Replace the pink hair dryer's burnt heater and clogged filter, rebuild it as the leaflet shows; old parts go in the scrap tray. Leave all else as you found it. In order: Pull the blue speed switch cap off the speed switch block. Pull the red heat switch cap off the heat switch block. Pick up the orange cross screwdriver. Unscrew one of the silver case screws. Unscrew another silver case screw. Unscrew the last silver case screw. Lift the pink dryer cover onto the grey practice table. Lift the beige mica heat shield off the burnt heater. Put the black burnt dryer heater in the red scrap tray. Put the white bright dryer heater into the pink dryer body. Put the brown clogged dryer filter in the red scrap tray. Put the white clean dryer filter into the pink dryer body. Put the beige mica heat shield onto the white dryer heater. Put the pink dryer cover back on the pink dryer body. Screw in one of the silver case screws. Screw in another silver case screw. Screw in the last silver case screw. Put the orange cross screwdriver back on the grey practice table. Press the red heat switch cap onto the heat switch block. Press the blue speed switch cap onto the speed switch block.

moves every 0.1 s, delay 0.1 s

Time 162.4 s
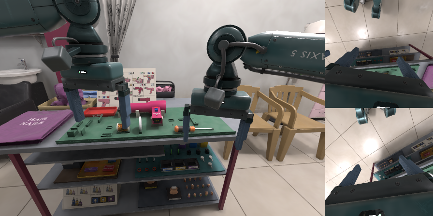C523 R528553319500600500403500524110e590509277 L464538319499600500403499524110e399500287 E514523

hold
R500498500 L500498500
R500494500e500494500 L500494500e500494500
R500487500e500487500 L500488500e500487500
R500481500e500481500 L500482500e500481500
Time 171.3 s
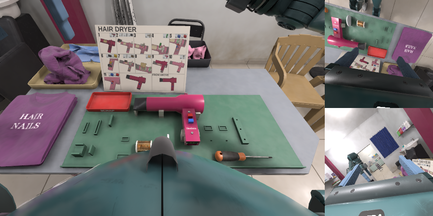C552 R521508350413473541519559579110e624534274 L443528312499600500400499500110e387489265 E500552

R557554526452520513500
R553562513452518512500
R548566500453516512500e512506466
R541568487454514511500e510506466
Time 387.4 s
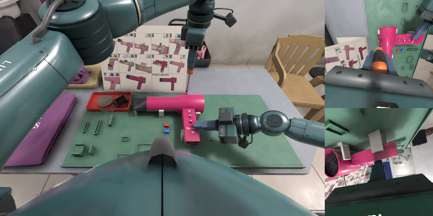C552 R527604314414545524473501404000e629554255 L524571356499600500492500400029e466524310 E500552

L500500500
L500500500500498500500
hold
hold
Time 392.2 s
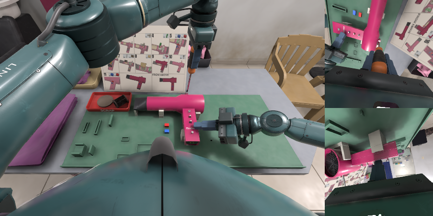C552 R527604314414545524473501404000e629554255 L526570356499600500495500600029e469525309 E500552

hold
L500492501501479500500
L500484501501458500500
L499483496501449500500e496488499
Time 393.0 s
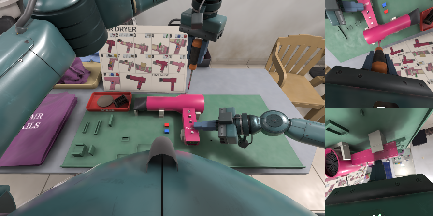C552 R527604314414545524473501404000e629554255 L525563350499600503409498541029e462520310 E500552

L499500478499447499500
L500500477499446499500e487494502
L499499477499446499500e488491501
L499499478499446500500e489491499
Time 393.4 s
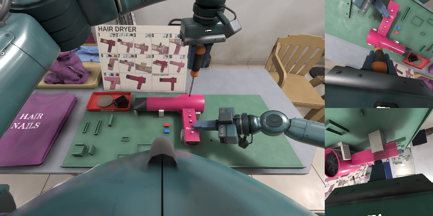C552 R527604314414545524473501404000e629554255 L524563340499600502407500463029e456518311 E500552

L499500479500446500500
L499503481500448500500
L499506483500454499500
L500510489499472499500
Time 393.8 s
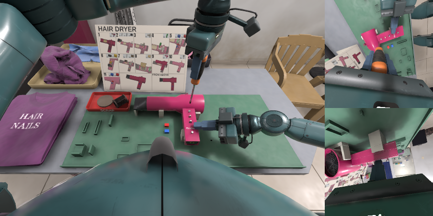C552 R527604314414545524473501404000e629554255 L524565332499600502457502410029e453516311 E500552

L500513495499490500500
L501509498
L501503499
hold
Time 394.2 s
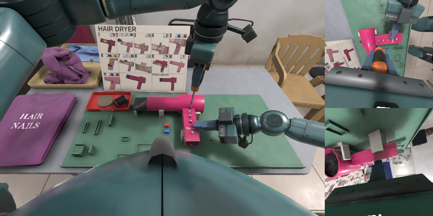C552 R527604314414545524473501404000e629554255 L524568330499600502465501406029e452517312 E500552

hold
hold
L500507502
L499513503500504500500
L500511502500524500500e499504501
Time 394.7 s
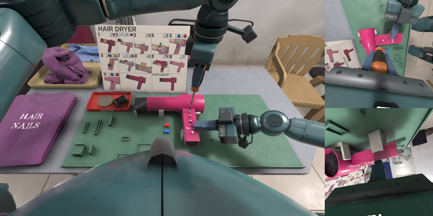C552 R527604314414545524473501404000e629554255 L524571331499600501463501407029e452519312 E500552

L501504502500546500500e500504501
L501503501500557500500e500505501
L502503501500560500500
L502502501500560500500
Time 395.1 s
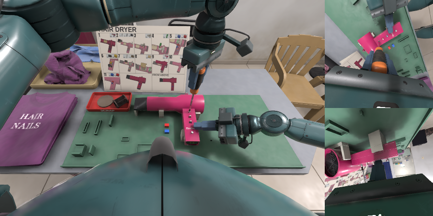C552 R527604314414545524473501404000e629554256 L524572331500600501414500449029e452520312 E500552

L502502501500560500500
L502502501500560500500e501505501
L502502500500560500500
L502502500500559500500
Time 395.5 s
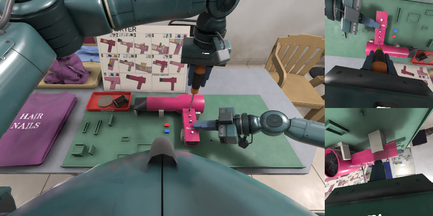C552 R527605314414545524473501404000e629555256 L525572331499600501411499545029e453523313 E500552

L502502499500559500500e500503500
L501502499500560500500
L501502499500560500500
L501502499500560500500
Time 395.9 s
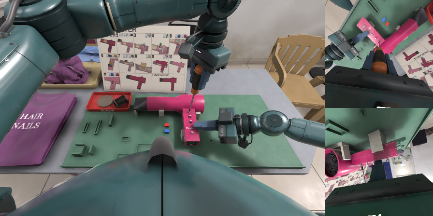C552 R527604314414545524473501404000e629554256 L525572331499600501467498594029e453525313 E500552

L501502498500560500500e498503500
L500502498500560500500
L500502499500560500500
L499502499500559500500e498504501
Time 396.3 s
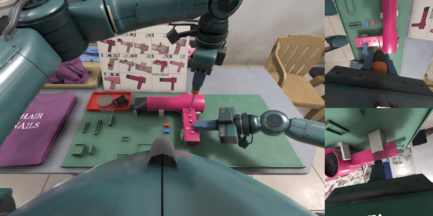C552 R527604314414545524473501404000e630554256 L525571330499600502552499585029e453526313 E500552

L499502499500559500500
L499502500500560500500
L499502500500560500500e499503501
L499502500500560500500
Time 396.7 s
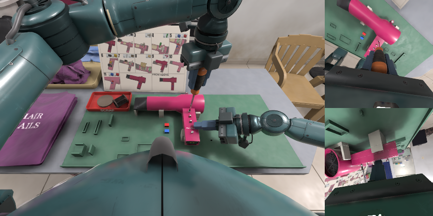C552 R527604314414545524473501404000e630554255 L525572330499600502600501503029e453527313 E500552

L499501500500556500500
L499498501499535500500
L500495501499509500500
L501495500499477500500e501493499
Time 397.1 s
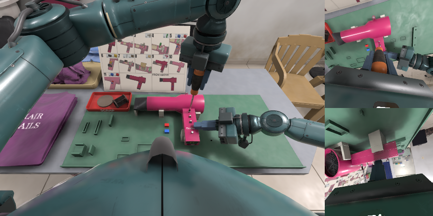C552 R527604314414545524473501404000e629554255 L524571330499600501588501453029e452528313 E500552

L502497499500453500500e501493499
L501499500500443500500
L501500501500442500500
L502500501500441500500e501496499
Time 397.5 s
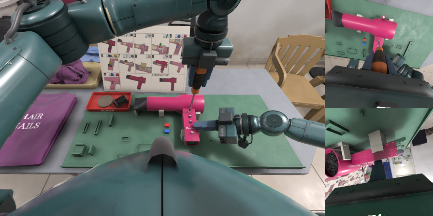C552 R527605314414545524473501404000e629554255 L525570330499600501596500528029e453527313 E500552

L502500501500441500500
L501500501500441500500
L501500502500441500500e501496499
L501500502500440499500
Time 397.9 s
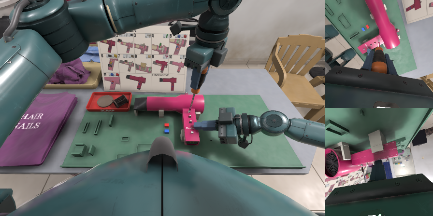C552 R527605314414545524473501404000e629554255 L525570330499600502540499592029e454525313 E500552

L500500502500440499500
L500500502499441500500e500496499
L500500502499441500500
L500500501500441500500e500495499
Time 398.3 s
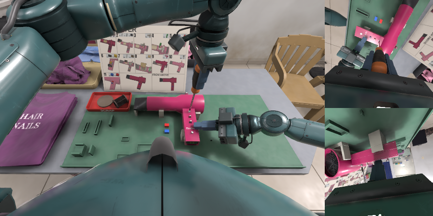C552 R527604314414545524473501404000e629554255 L525570331499600501464499593029e454523313 E500552

L499500501500441500500
L498500501500441499500e498495500
L498500501500441499500
L498500501500440499500e498493499
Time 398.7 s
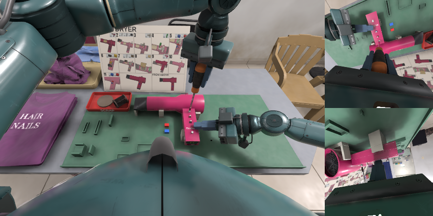C552 R527605314414545524473501404000e629555255 L525571331500600502402499521029e453522313 E500552

L499500501499440500500
L499499500499441500500
L499500500500441500500e499494499
L498500499500441499500
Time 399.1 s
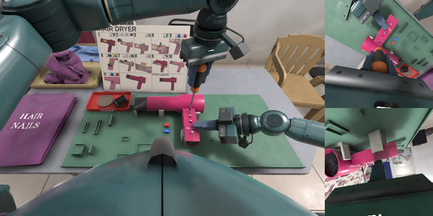C552 R527604314414545524473501404000e629554255 L524570331499600501416500446029e452519312 E500552

L499500499500445499500e497491498
L500500500500465500500
L501500500500487500500
L500500500
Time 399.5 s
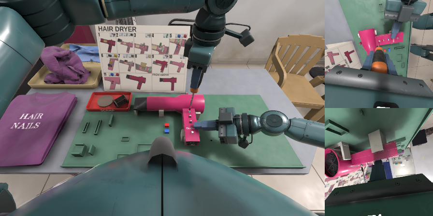C552 R527604314414545524473501404000e629554255 L524570331500600502465501406029e452516311 E500552

hold
hold
L500504500
L499507500500504500500
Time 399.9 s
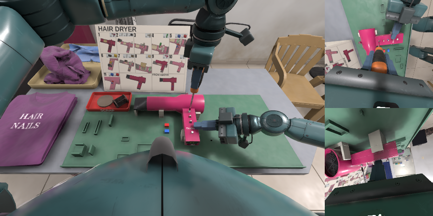C552 R527604314414545524473501404000e629554255 L524571331500600502465501406029e452517312 E500552

L499505501500524500500
L500502502500546501500
L501502502500557501500e503505501
L501502502500560501500
